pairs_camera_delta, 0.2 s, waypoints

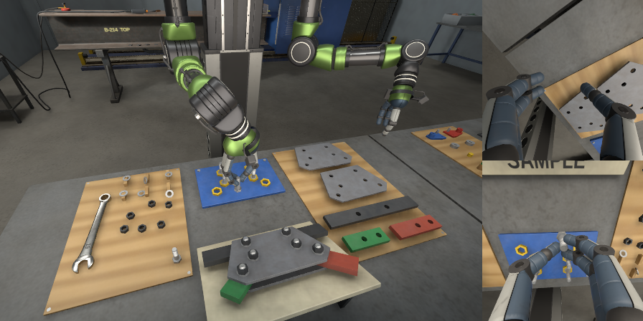R -8 47 619, -8 80 60, -93 16 -33, 0, tips 0 -11 145, 12 10 147, -12 4 145. L 517 -123 821, -4 77 64, -32 59 -74, 55, tips 0 37 146, 12 -36 146, -12 -36 146. Base. Camera 537, 4 -77 -63

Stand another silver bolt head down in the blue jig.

R: position x=+49 y=-30 z=+40 rotation rx=-0.2 ry=-4.1 rz=-3.7 grip=-1 thumb thumb_x=+0 thumb_y=+3 thumb_z=-2 index index_x=+0 index_y=-7 index_z=-2 middle middle_x=+0 middle_y=+0 middle_z=+0 | L: position x=+0 y=+0 z=+0 grip=-1 thumb thumb_x=+0 thumb_y=+0 thumb_z=+0 index index_x=+0 index_y=+0 index_z=+0 middle middle_x=+0 middle_y=+0 middle_z=+0
